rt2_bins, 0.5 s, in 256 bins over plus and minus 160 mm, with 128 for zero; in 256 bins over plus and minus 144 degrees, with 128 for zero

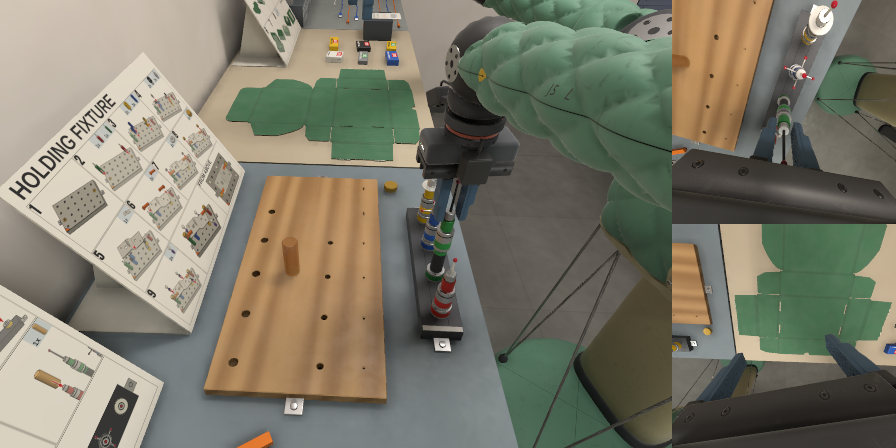R 528 -612 274, 0 0 -100, 0 -100 0, 110. L 541 -53 147, 0 0 -100, -99 15 0, 21. Base. Camera 798 336 516, -17 -72 -67, -98 22 1

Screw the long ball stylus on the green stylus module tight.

0 128 128 128 128 128 128 0 128 128 128 128 128 182 206 128 128 128
